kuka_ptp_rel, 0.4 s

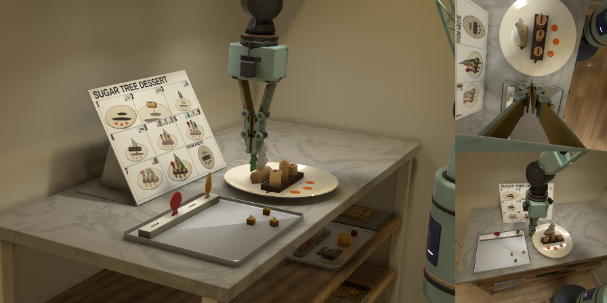R joints -15 21 119 1 40 129, 622 163 153, 1 1 -100, -91 42 0, 1. Torso joints 19. Base. Camera 583 1933 608, 6 -96 -26, -100 -7 4

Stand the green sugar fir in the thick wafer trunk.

PTP_REL {A1 4.68, A2 -3.21, A3 5.35, A4 -0.03, A5 -2.14, A6 -4.66}
GRIP(0.0)
